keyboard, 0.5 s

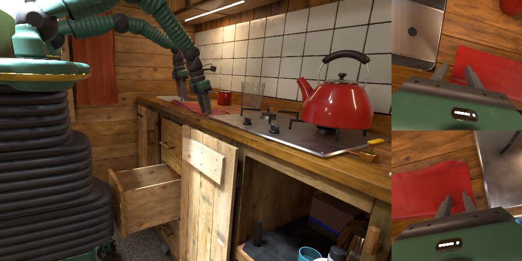R 55 179 1074, 29 94 17, 51 0 -86, 33. L -72 147 1395, 14 99 8, 51 0 -86, 50. Base. Camera 1117, 1 25 97, 100 -4 0

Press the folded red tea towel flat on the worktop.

R> a1 r24 s2
